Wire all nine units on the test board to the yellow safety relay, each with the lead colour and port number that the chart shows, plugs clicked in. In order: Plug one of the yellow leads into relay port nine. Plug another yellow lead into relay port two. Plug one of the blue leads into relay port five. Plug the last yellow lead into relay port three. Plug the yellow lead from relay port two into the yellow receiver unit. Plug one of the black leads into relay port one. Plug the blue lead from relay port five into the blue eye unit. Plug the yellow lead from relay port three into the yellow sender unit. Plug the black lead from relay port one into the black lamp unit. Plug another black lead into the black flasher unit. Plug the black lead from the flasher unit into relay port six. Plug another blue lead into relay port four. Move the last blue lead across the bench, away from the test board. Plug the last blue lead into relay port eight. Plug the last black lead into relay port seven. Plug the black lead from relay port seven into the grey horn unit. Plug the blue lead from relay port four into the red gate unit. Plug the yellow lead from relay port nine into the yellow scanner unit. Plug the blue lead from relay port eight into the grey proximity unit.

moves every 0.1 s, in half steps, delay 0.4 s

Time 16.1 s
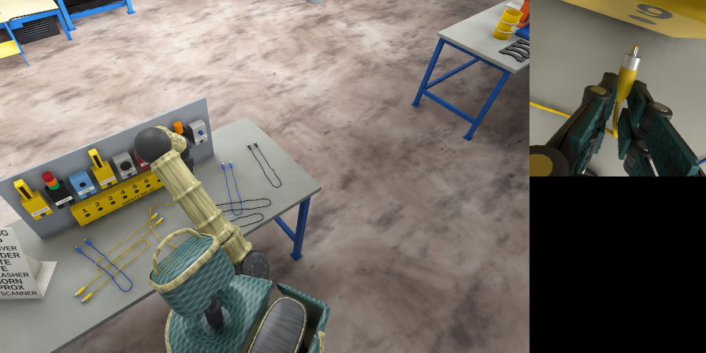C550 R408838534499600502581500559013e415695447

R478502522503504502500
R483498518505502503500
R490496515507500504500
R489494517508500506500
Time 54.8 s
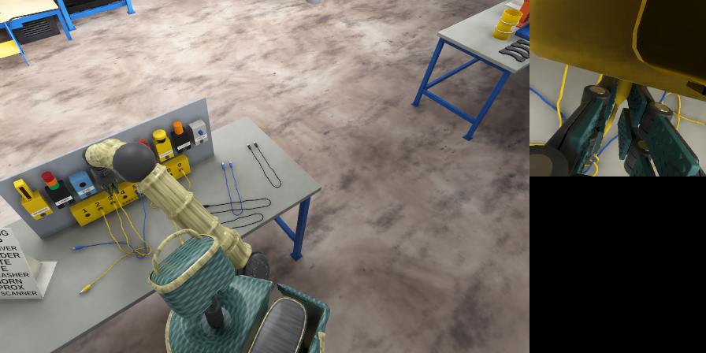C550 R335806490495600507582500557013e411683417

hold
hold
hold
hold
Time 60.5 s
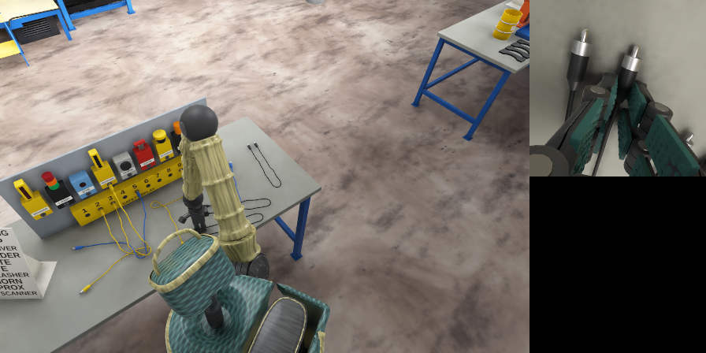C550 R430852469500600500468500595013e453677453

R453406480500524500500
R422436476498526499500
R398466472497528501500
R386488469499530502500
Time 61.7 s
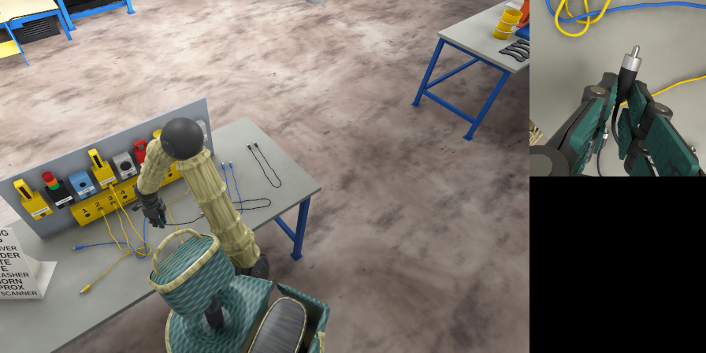C550 R387822456499600501520500598013e448664423

R381504468501534503500
R378506473501534503500
R378514481501532503500
R381524497501530503500
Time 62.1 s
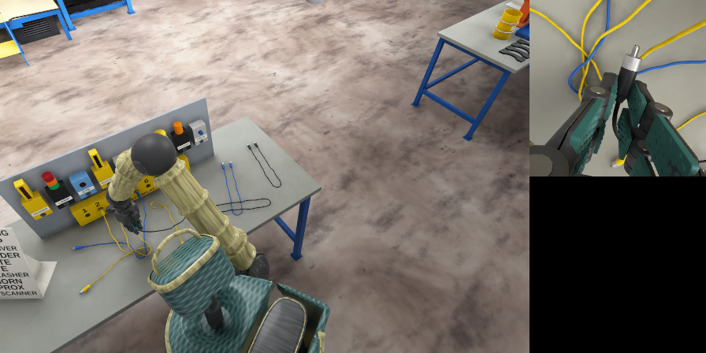C550 R362822449499600501543500590013e429669412

R388534516501528503500
R404550542501528503500e421574510
R423560561501526503500e429578527
R438550571501520503500e445570538
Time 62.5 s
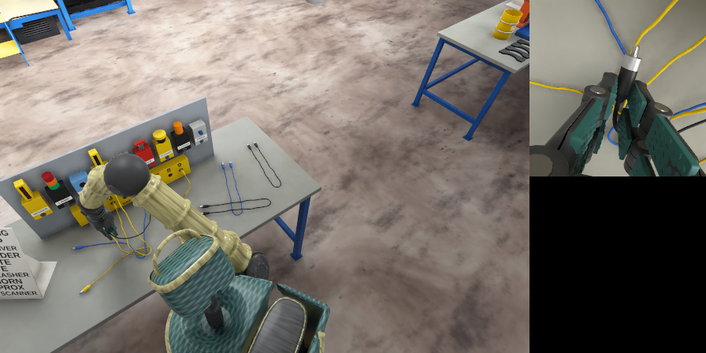C550 R337824445499600502564499577013e411678402

R447532568501516503500
R460514553
R475506534503504502500
R488500518
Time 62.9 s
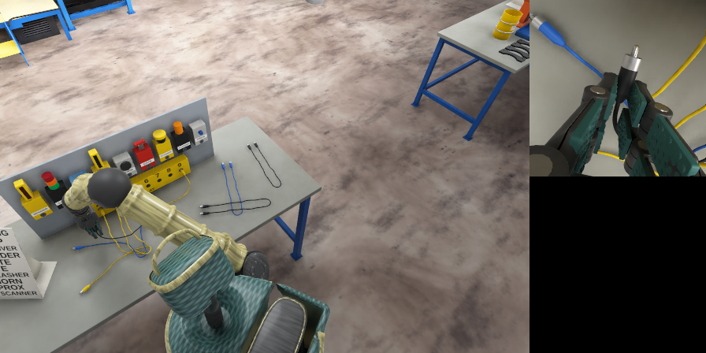C550 R318835454499600502577500563013e395694403

R497500505
hold
hold
hold
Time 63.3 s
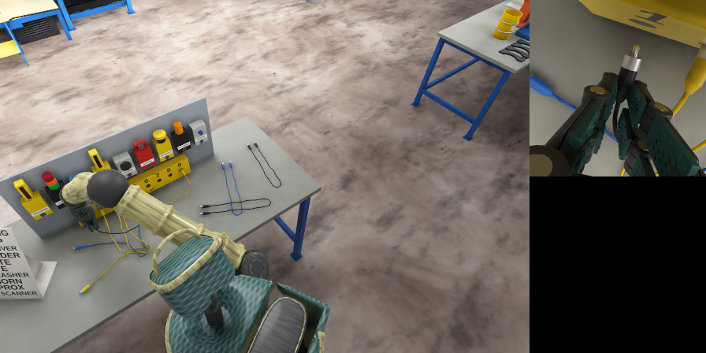C550 R310837464498600502581500559013e388703410

hold
hold
R499500502
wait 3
R495500504
R486500510500502500500
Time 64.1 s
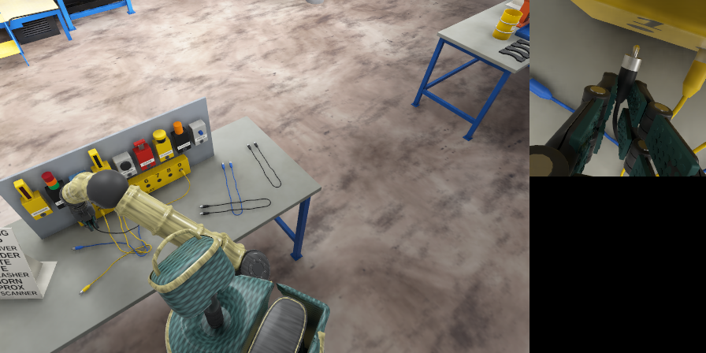C550 R310838464498600503581500559013e388704410

R484500513502502501500
R487500515503502502500
R490498515507500504500
R489498517507500504500
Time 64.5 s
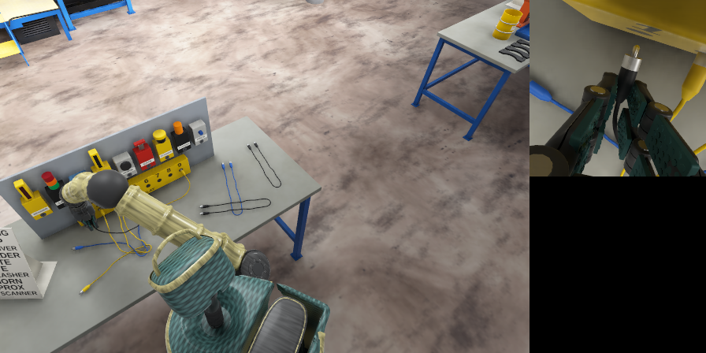C550 R310838465498600503581500559013e388704410

R488496514
R492496509
R498496503
R499496502
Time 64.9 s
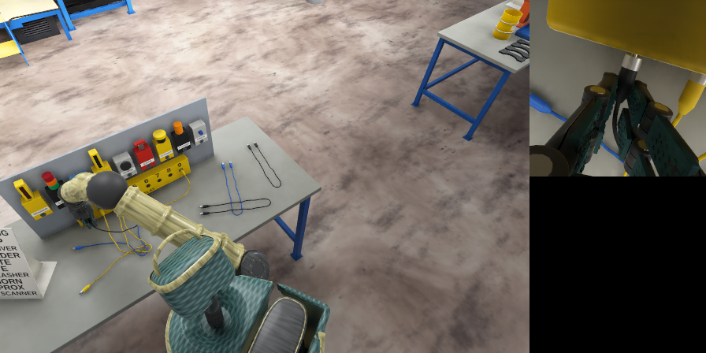C550 R307838468497600505581500558013e386706411

R500496500
hold
hold
R500496500502500501517
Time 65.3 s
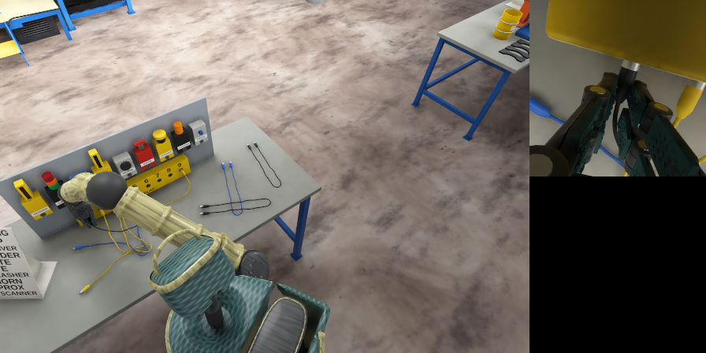C550 R306838468496600505582500558013e386707411

hold
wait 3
R500500500502500501500
hold
hold
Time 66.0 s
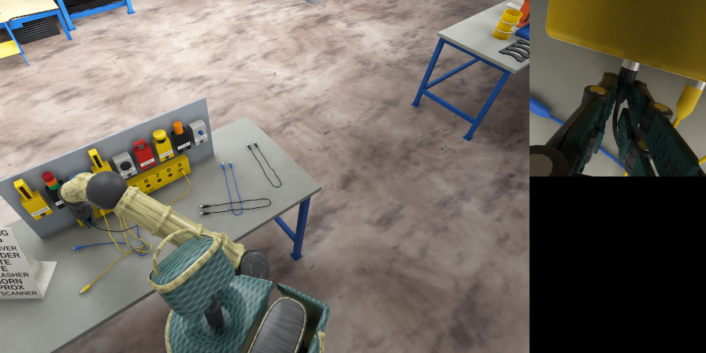C550 R306838468496600506581500558016e386706411

hold
hold
R508490488
R516480477500498500500
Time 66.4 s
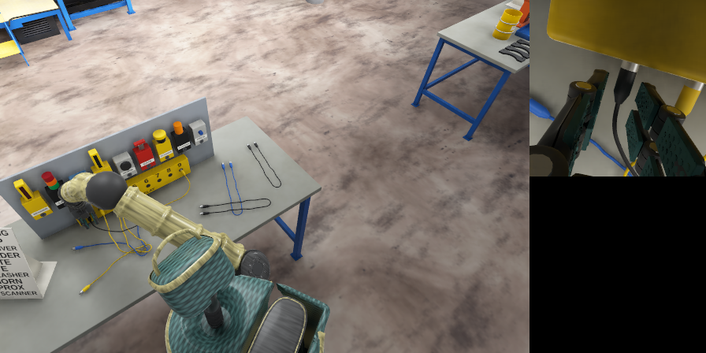C550 R306838469495600507581500558030e386706410

R526460469500484500500
R530448467498468499500
R514456461497454498500
R493474457496446495500
R479488452496440495500
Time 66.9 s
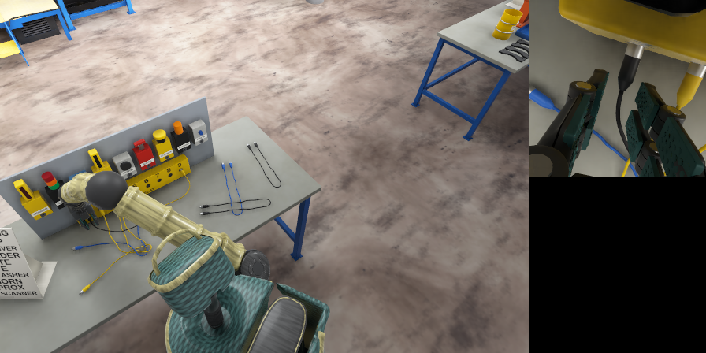C550 R308835465495600507580500560030e388704408

R476496453498438496500
R477498456498438496500
R476504457498438496500
R474518463498440496500
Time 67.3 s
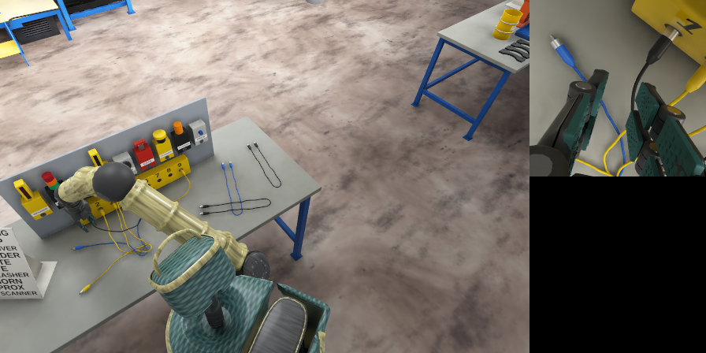C550 R310827457495600503555500584030e395695409

R477534470499444494500
R486544486499454497500
R494552498501466498500
R499544504500480500500
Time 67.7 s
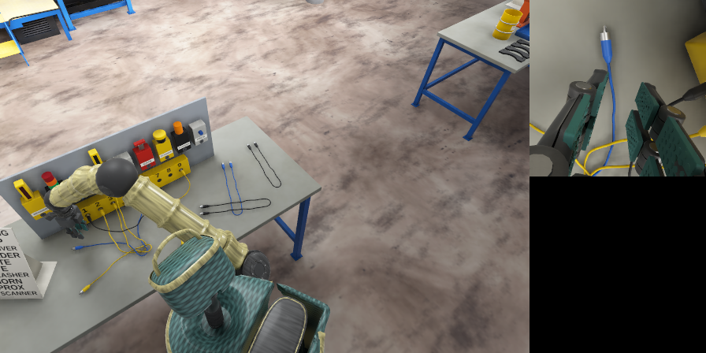C550 R305827448497600501516500599030e396696414

R501532503
R500516500
hold
hold
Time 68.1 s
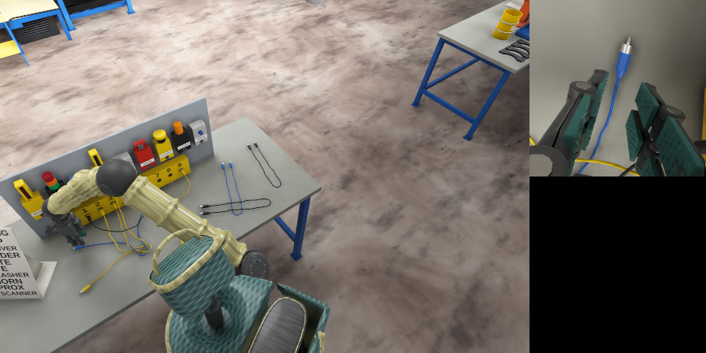C550 R302837445500600500480500598030e392703420

hold
R499512502
R496528502
R494542501
R496546502
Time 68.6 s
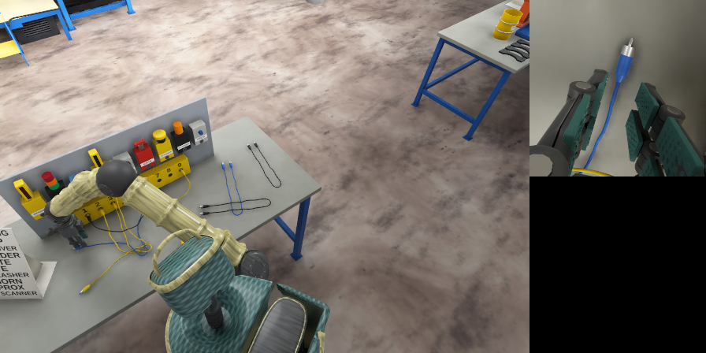C550 R302840445500600500478500598030e391705421

R499538502
R500524500
hold
R501502498
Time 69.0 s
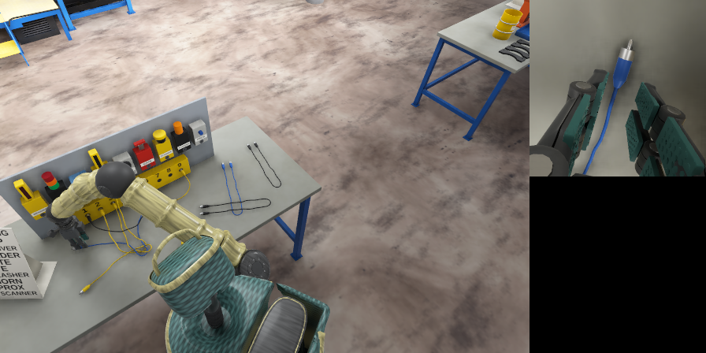C550 R301846446500600500478500598030e389709422

R500500500
hold
hold
hold
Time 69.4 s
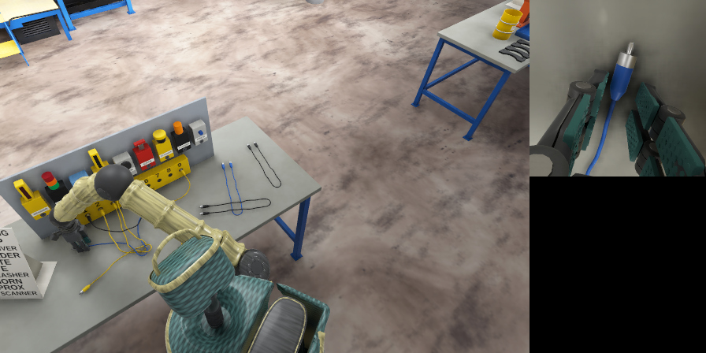C550 R301852446500600500479500598030e386712423

R500498500500498500470
hold
R500500500500500500500
hold
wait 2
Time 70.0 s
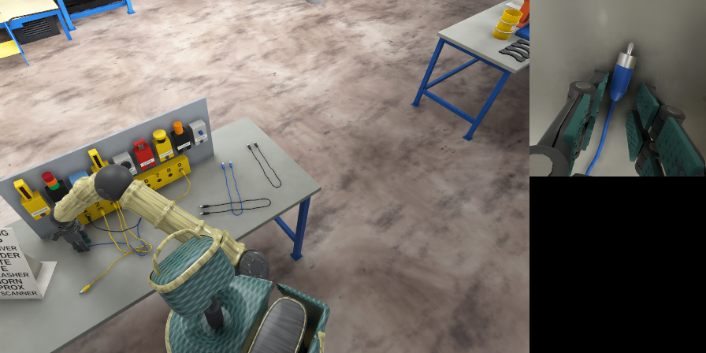C550 R301852446500600500478500598030e386712423

R501494498
R500482500
R500480500
R500488500
hold
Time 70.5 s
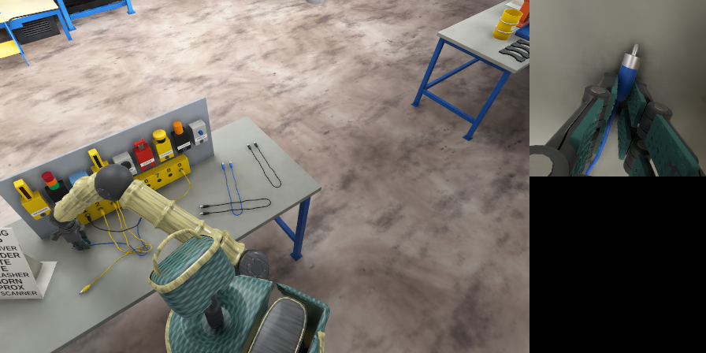C550 R301852446500600500478500598013e386712423

hold
hold
R501496498
R500488500e497486493
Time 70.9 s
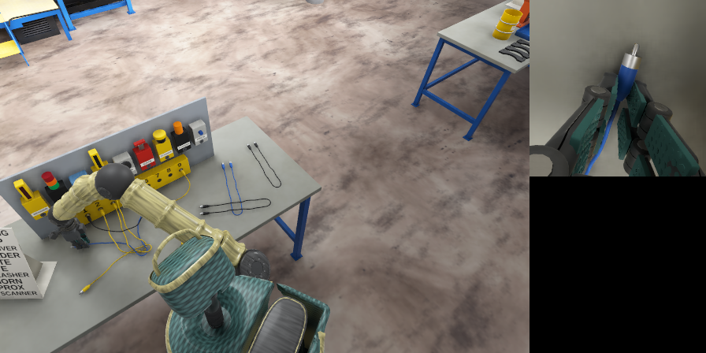C550 R301849446500600500478500598013e387711423

R498474499e497472493
R498460499e498460499
R501452498e503454499
R500446500e506450499
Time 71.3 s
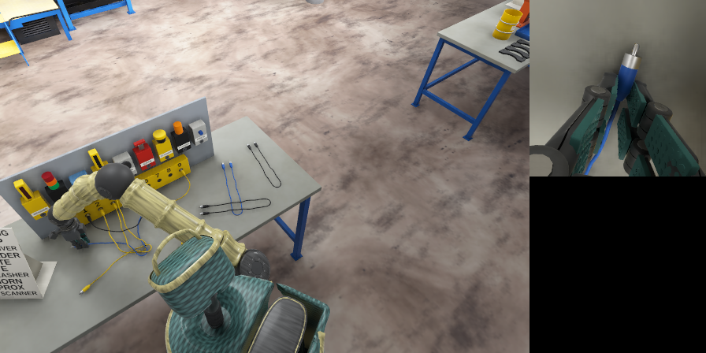C550 R301848446500600500478500598013e387710423

R500448500e503452499
R500454500e500454500
R501456498e500454500
R501456498e500456500
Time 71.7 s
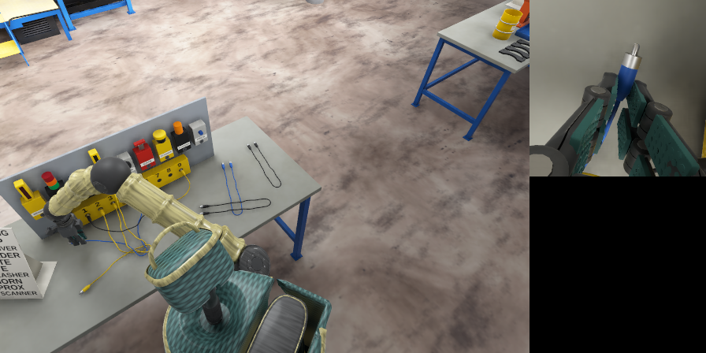C550 R301839446500600500478500598013e387703422

R500456500e500456500
R500456500e500456500
R500452500e502454501
R500454500e500456500
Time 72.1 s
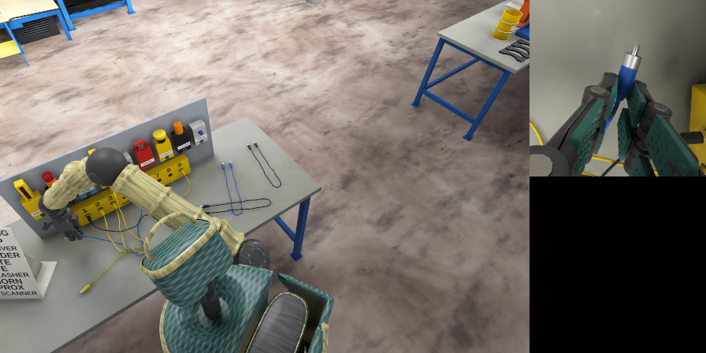C550 R301829446500600500478500598013e388693422

R500456500e500456500
R501460498e498458499
R501468498e497462501
R500480500e496476502
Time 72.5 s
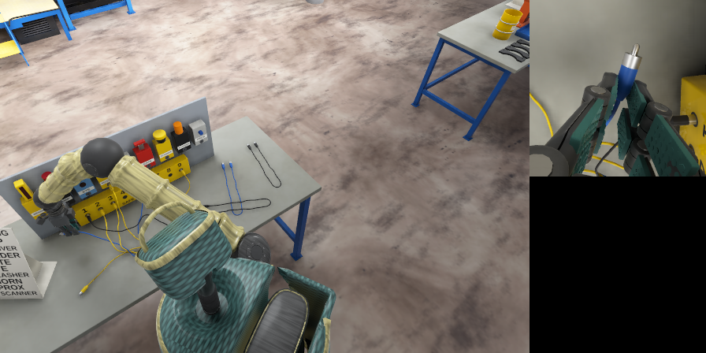C550 R301819446500600500478500598013e388683422

hold
hold
hold
hold
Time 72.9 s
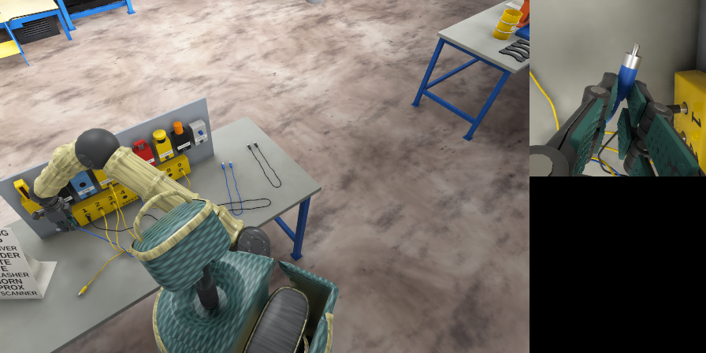C550 R301812446500600500478500598013e387674422

hold
R512496508
R525494520500502500500
R540490530499516502500
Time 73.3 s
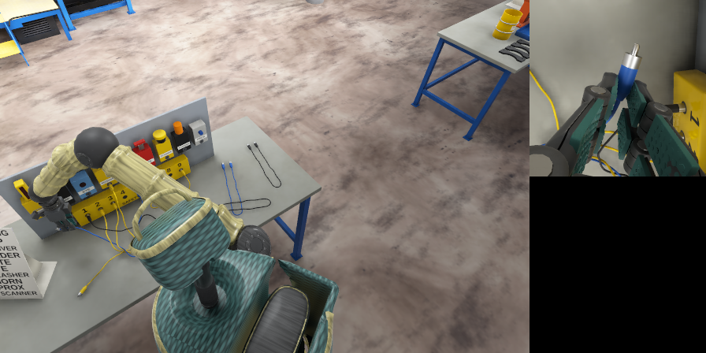C550 R301811446500600500478500598013e387673422

R550488534500532500500
R550490529500546500500
R545490526500554500500
R542492523500558500500
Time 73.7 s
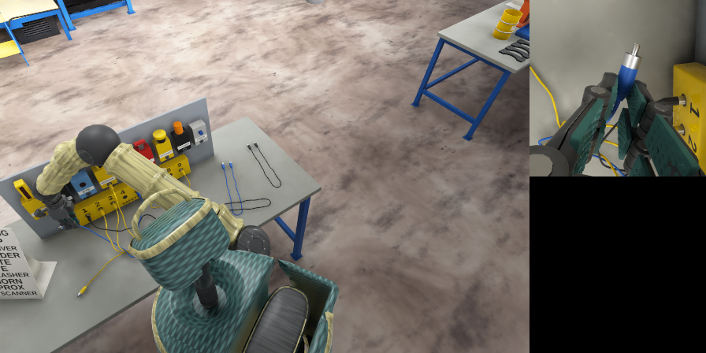C550 R304811449500600500480500598013e389672423

R538492523502560501500
R536490522502562501500
R535490523501560498500
R528490531501558498500
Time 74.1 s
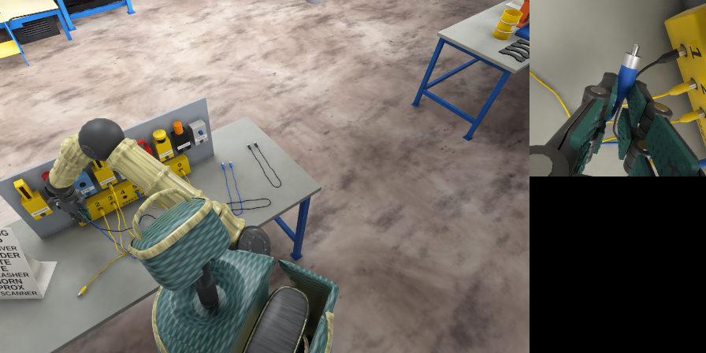C550 R315809455499600500515501599013e393666423

R518494538502556501500
R501496542502548501500
R488496540502536501500
R482498534500520500500
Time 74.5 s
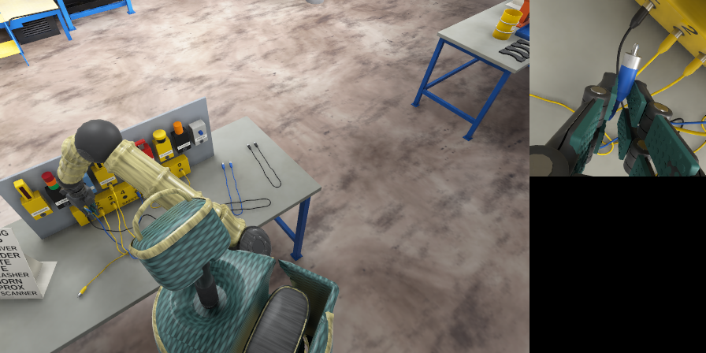C550 R322807460499600501557500582013e394662417

R483500525
R490500515
R497498505502500501500
hold
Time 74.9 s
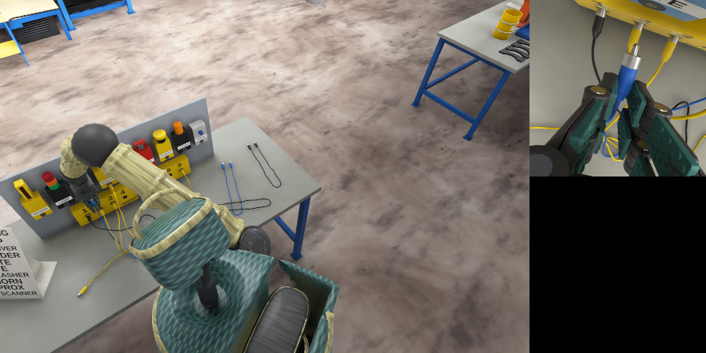C550 R323806468498600502579500561013e391664415

hold
hold
hold
R491500506500502500500
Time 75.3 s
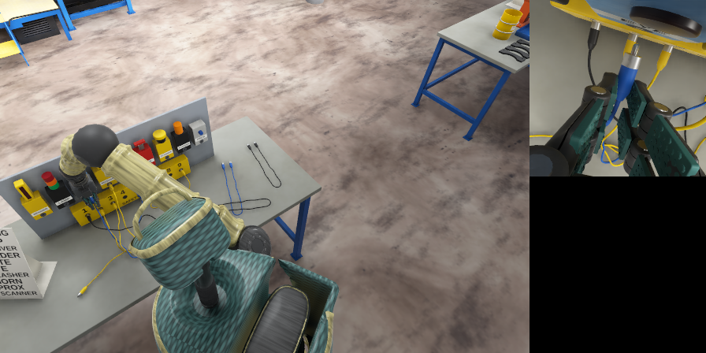C550 R320806472498600502581500559013e390666417

R485498512500504500500
R484500516502502501500
R487500515505500503500
R490498515507500504500
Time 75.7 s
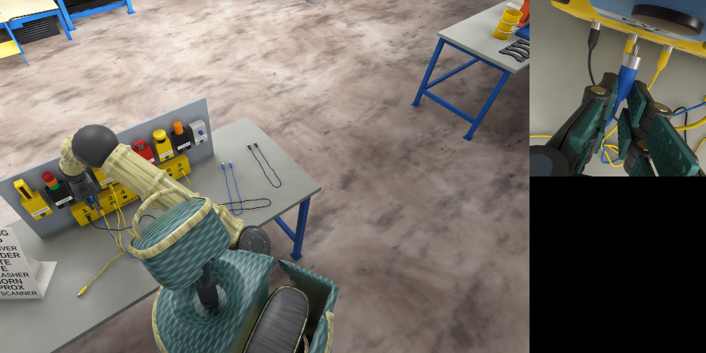C550 R320806472498600503581500559013e390666416

R487496515507500504500
R487496515
hold
R496494507
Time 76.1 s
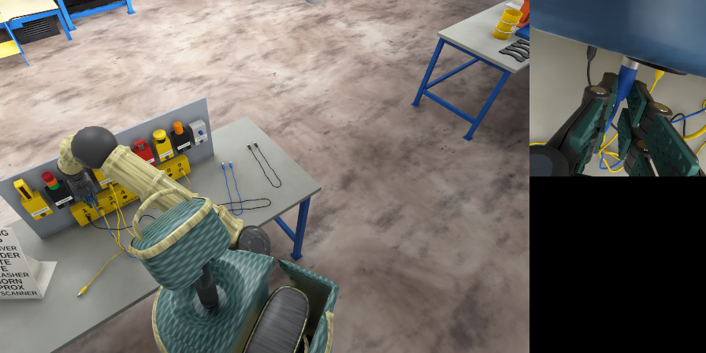C550 R317806475497600504582500558013e389668417

R498494503
hold
hold
R497496505
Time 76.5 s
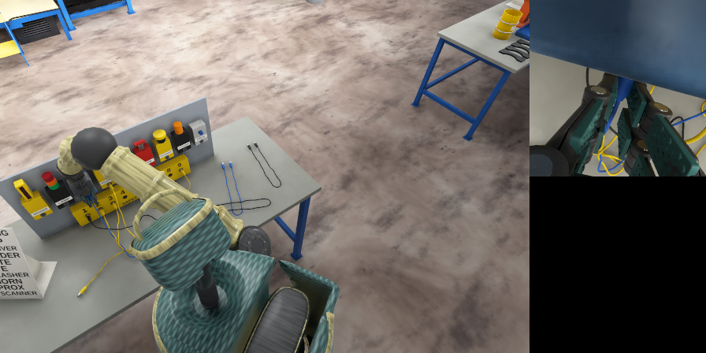C550 R317807475497600505582500558013e388669417

R494496508
R492496512
R488496514
hold
hold
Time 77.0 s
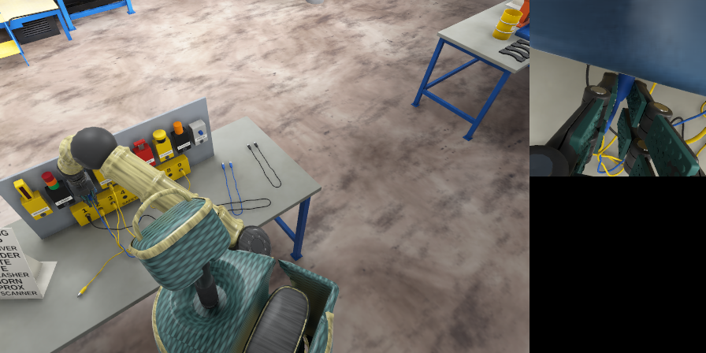C550 R317806475497600505582500558013e389668417

R496498507
R499498502
hold
hold
